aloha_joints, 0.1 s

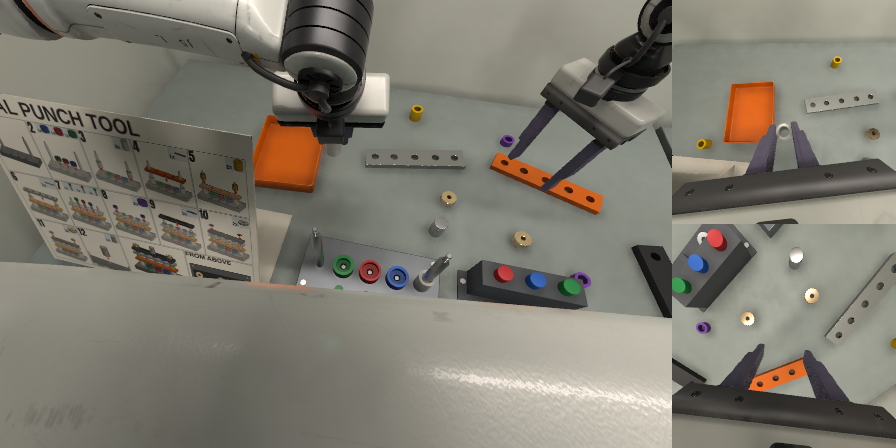R joints 93 56 -98 92 -88 85 -85, 495 -330 104, 0 0 -100, 86 51 0, 72. L joints 99 20 -97 113 -114 87 -81, 482 41 165, 50 4 -87, 7 -100 0, 27. Torso joints 405. Base. Head 5 62. Camera 134 6 505, 47 4 -88, 9 -100 0
[1.720, 0.353, -1.691, 1.978, -1.990, 1.526, -1.422, 0.21, 1.626, 0.975, -1.702, 1.598, -1.544, 1.485, -1.488, 0.56, 0.405, 0.000, 0.000, 0.000, 0.087, 1.083]

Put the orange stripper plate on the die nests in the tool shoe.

[1.738, 0.294, -1.664, 1.999, -1.931, 1.648, -1.220, 0.13, 1.616, 0.976, -1.700, 1.557, -1.546, 1.480, -1.373, 0.58, 0.406, 0.000, 0.000, 0.000, 0.087, 1.083]
